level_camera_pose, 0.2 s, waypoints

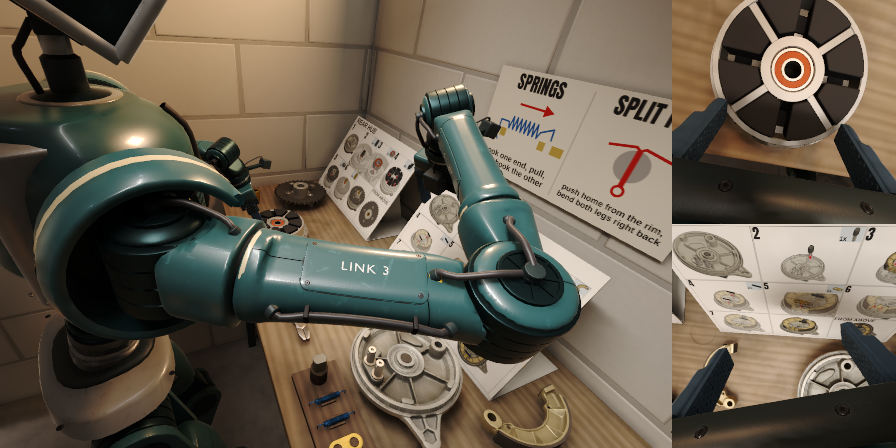R 237 299 548, 33 91 26, 62 0 -78, 102. L -180 504 794, 33 93 13, 38 0 -92, 102. Base. Camera 1454, 4 54 84, 100 -7 0
R559575387533591526562500422102 L455626449533593513538500408102 B500500500

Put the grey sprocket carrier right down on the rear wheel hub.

L459619460532592522556501417085 B500500499
